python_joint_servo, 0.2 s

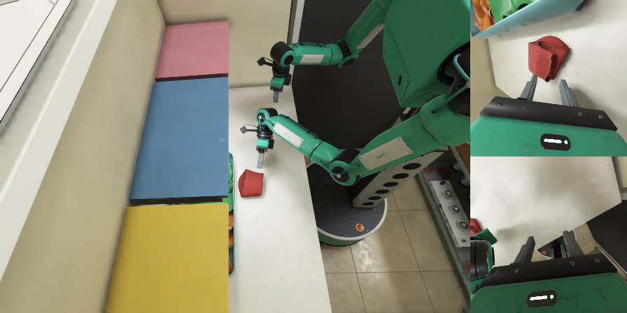R joints 10 18 -25 116 23 -115 53, 446 -178 201, 0 1 -100, -33 -94 -1, 60. L joints 21 -2 -47 69 -22 -108 33, 521 104 72, 12 65 -75, -8 -75 -66, 47. Torso joints 885. Base. Camera 522 616 1027, 10 -49 -86, -99 -7 -8
right.servo_j([0.166, 0.306, -0.439, 2.017, 0.395, -2.000, 0.920])
right.gripper.move(0.060)
left.servo_j([0.368, -0.035, -0.819, 1.208, -0.376, -1.882, 0.574])
left.gripper.move(0.047)
torso.move(0.885)
base.move(0.000, 0.000, 0.000)

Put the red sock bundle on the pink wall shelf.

left.servo_j([0.324, -0.004, -0.760, 1.347, -0.319, -1.882, 0.561])
left.gripper.move(0.053)
